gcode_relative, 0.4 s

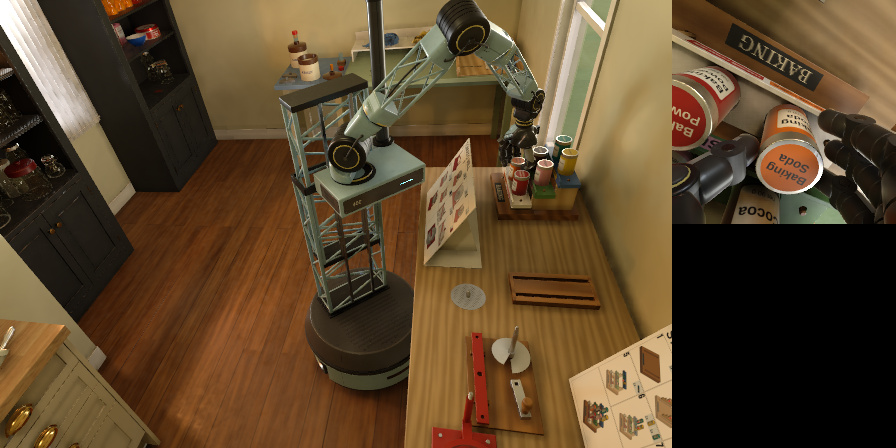R 249 620 129, -1 5 -100, -98 21 2, 61, tips 0 -35 176, 30 39 178, 0 49 178, -30 36 178. Base. Camera 1201 -566 1084, -71 29 -64, 47 87 -12

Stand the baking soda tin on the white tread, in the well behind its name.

G91 G1 X1.6 Y-1.5 Z21.4 A0.0 B0.0 C0.0 S59.5
